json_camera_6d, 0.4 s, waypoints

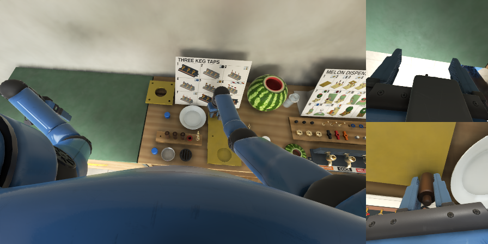R 189 -48 1014, 0 40 92, -97 23 -10, 27. L -601 -24 794, 0 41 91, 100 9 -4, 94. Base. Camera 954, 0 -41 -91
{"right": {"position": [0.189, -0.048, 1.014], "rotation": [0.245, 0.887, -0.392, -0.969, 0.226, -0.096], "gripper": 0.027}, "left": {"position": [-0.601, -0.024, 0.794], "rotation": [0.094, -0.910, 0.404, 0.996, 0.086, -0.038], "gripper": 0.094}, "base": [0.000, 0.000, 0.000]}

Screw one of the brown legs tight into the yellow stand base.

{"right": {"position": [0.189, -0.050, 1.015], "rotation": [-0.652, 0.696, -0.302, -0.758, -0.600, 0.255], "gripper": 0.021}, "left": {"position": [-0.601, -0.024, 0.795], "rotation": [0.094, -0.910, 0.404, 0.996, 0.086, -0.038], "gripper": 0.094}, "base": [0.000, 0.000, 0.000]}
